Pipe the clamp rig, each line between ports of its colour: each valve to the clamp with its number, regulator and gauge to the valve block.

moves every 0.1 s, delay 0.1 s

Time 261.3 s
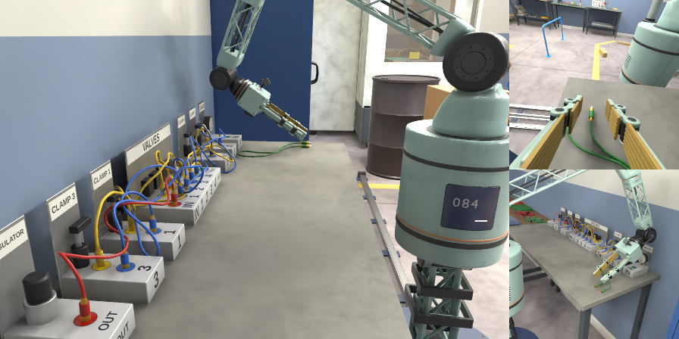C518 R543585617581557485481500402052e525435593

R501502500500500500473
R501509501500498500500
R502518501500496500500
R502521500500495500500
R502518500
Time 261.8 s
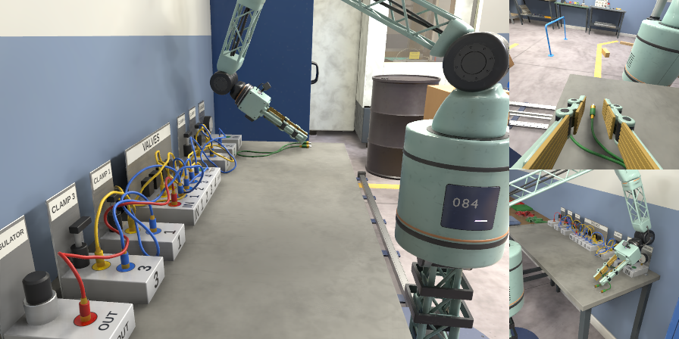C518 R543590617581557487485499401032e524437594

R501511500
R500507500
hold
R500502500
R500501500500499501490
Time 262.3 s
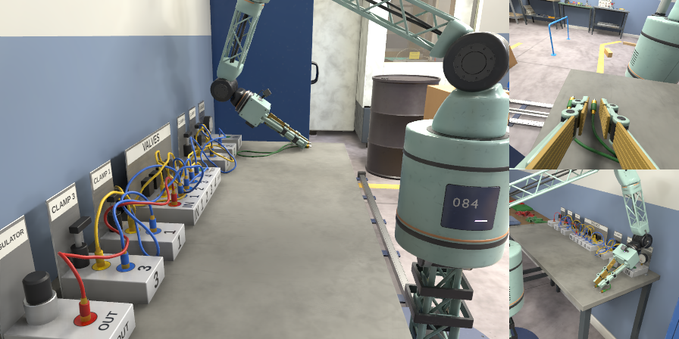C518 R544594617582557489487500401025e521441594

R500501500500499500490
R500501500500500500490
R500501500500500500481
hold
hold
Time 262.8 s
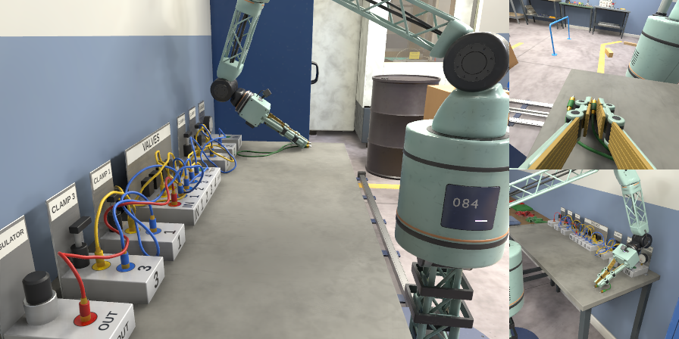C518 R544594617582557490487500401012e521441594

hold
hold
R498489498501501503500
R495477494502501506500
R492468486503500511500
R489467479503499514500
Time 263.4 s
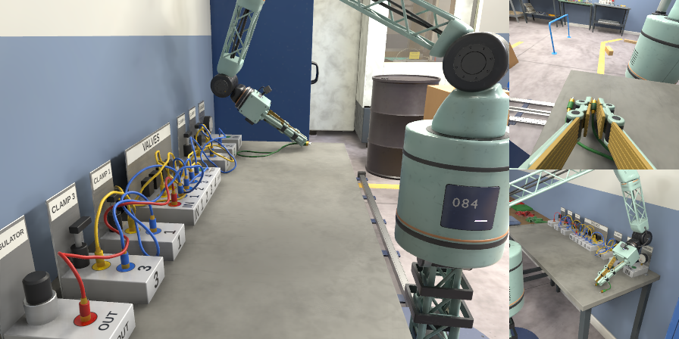C518 R543590616579560490487501401012e523435591

R487468472504499516500
R485470468504500518500
R484473466503500519500
R483475466502500519500
R483477465502500519500
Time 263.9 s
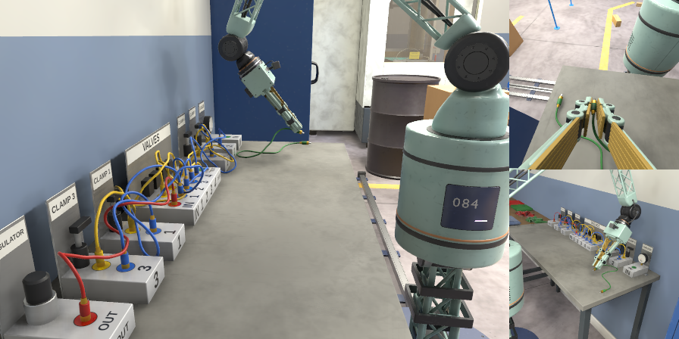C518 R536574602559580498489506401012e538404572

R482478464502500520500
R481479463502500520500
R481482461501500520500
R481485461500500520500
R481486462500500520500
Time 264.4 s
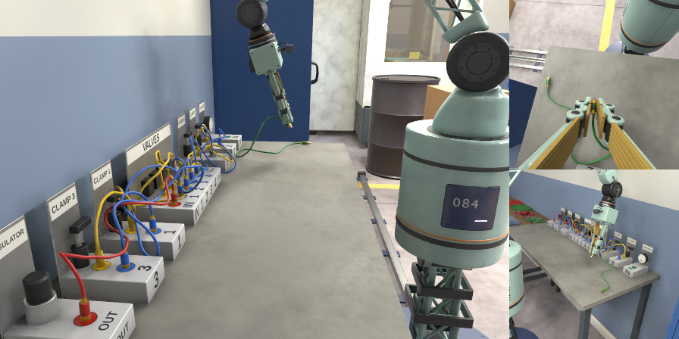C518 R526563583529595505488509401012e558382551

R480487462499500521500
R479488461499500521500
R478490459499499521500
R476493458499499520500
R472496456498498520500
